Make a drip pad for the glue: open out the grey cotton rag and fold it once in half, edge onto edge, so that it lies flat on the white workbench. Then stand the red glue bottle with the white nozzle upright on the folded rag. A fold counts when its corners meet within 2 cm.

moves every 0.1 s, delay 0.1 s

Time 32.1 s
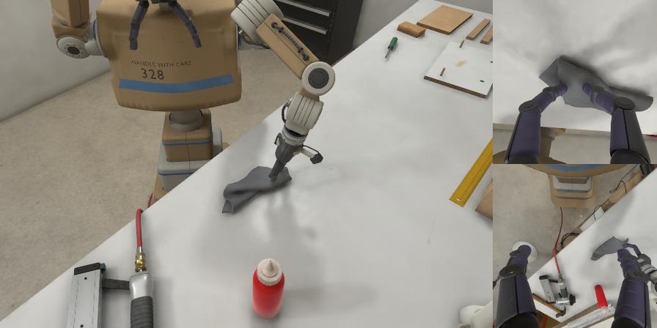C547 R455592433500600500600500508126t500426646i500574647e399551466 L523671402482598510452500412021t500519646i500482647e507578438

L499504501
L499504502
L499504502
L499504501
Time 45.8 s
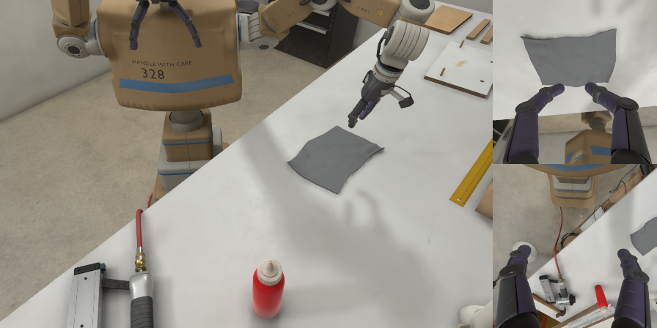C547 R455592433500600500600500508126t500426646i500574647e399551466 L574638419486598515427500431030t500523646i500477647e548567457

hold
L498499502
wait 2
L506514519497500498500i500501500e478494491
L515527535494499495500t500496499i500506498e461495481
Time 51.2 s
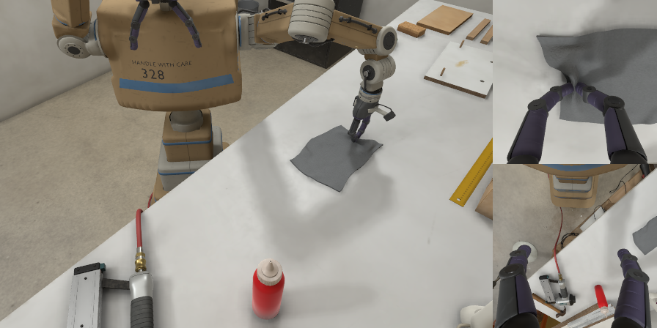C547 R455592433500600500600500508126t500426646i500574647e399551466 L587674444500600500429500430000t500508647i500491647e538581441

L482468484500498500500
L479469480500498500500
L478471480500498500500
L476474478500497500500
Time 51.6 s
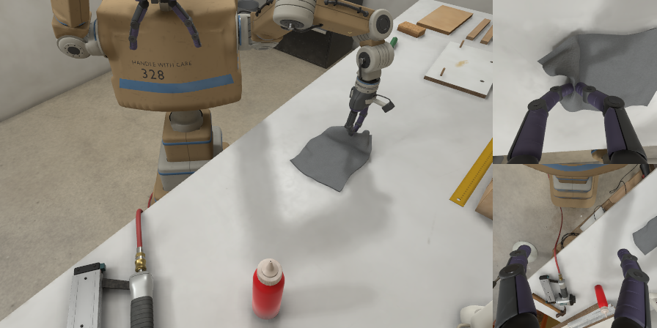C547 R455592433500600500600500508126t500426646i500574647e399552466 L580662437501600500430500428000t500508647i500491647e528574443

L475478476500497501500
L474490474500498501500
L473503474
L474515475
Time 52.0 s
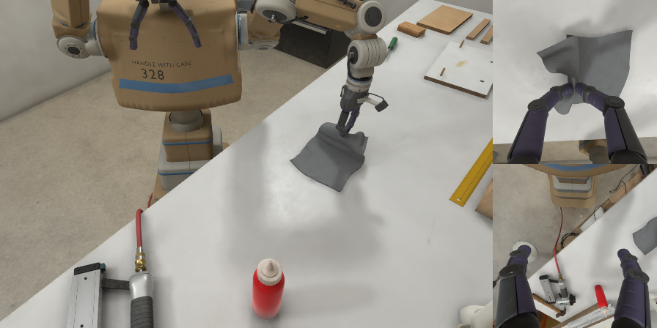C547 R455592433500600500600500508126t500426646i500574647e399552466 L570656427500600500433500426000t500508647i500491647e519570444

L476523478e488512490
L479526480
L480525482
L484522486
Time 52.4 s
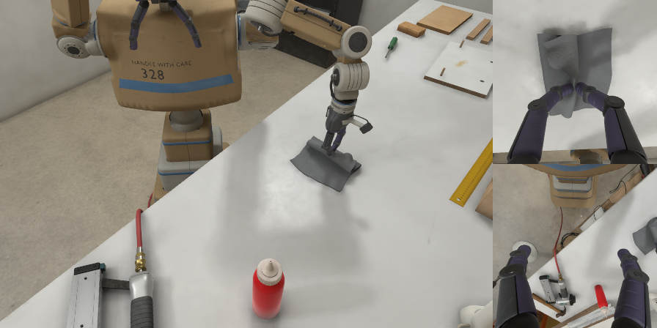C547 R455592433500600500600500508126t500426646i500574647e399551466 L561666417500600500433500426000t500508647i500491647e514575440

L488518490
L493510496
hold
hold
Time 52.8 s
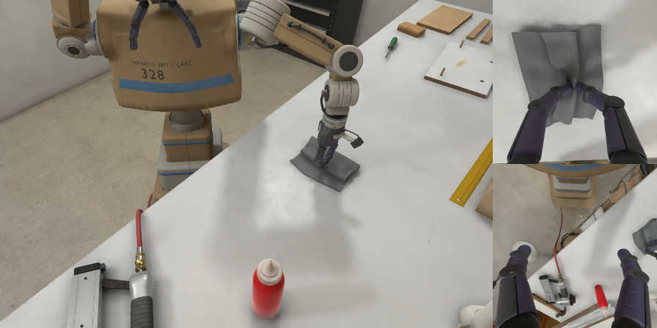C547 R455592433500600500600500508126t500426646i500574647e399551466 L557672414500600500433500426000t500508647i500491647e511579437

L499498501
Li500536476
Lt500482489i500526484
Lt500499496i500506495
Lt500511499i500490499
Lt500512500i500488500
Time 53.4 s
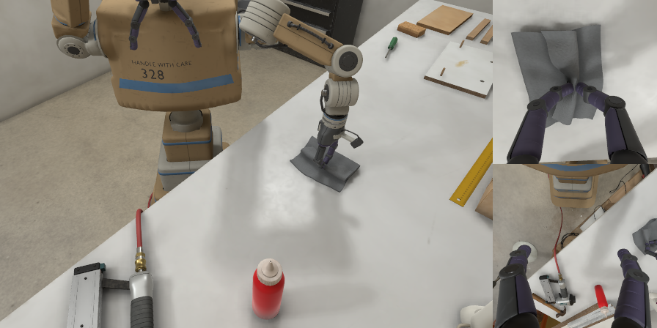C547 R455592433500600500600500508126t500426646i500574647e399551466 L557672414500600500433500426001t500509646i500491646e511579437

Lt500512501i500486501
Lt500504501i500494501
hold
L499496501i500501500
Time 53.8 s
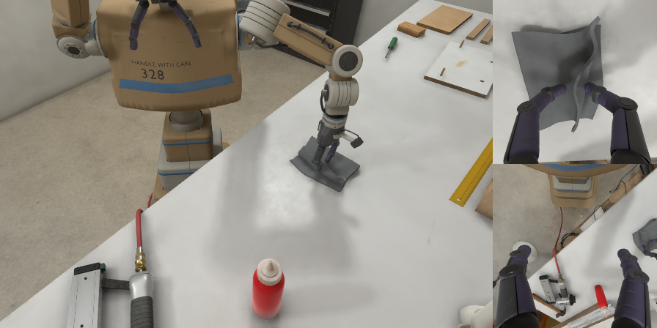C547 R455592433500600500600500508126t500426646i500574647e399551466 L557672414500600500433500426026t500522646i500480646e511579437

L500482501t500499500
L501467501t500505500i500495500
L504455501t500517500i500482500
L507450502t500528500i500471500
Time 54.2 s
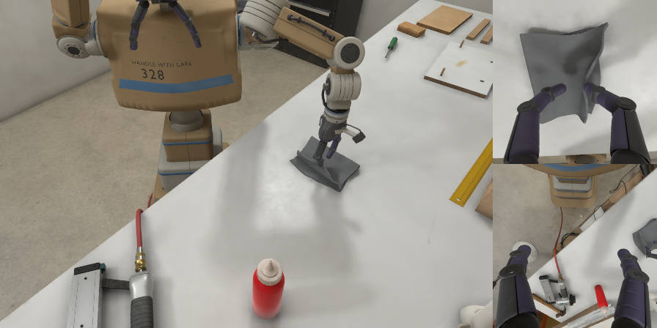C547 R455592433500600500600500508126t500426646i500574647e399551466 L557666414500600500433500426027t500522647i500479647e511576439

L511447502t500527500i500472500
L512450502t500517499e520476521
L508467502t500507499
hold
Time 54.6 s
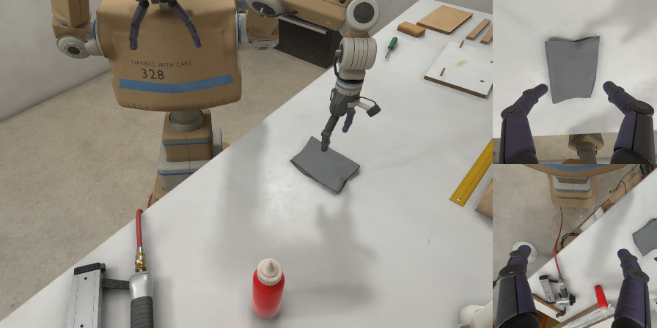C547 R455592433500600500600500508126t500426646i500574647e399551466 L561646414500600500433500426088t500553647i500449647e516566447

L499497501
hold
L497498499499500499500
L491498489494505498500
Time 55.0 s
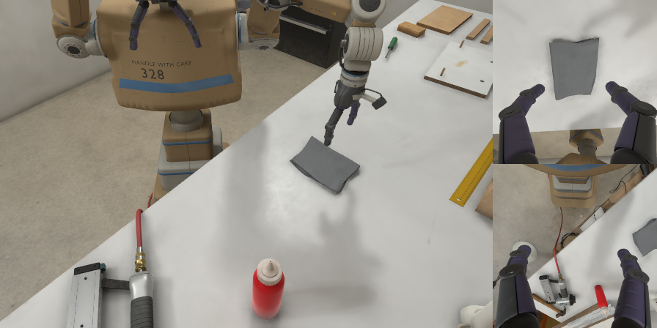C547 R455592433500600500600500508126t500426646i500574647e399551466 L562643414500600500433500426092t500554646i500446647e517564449

L484497477489510497500
L480497470486513496500
L480497469486513496500
L481497470485513496500
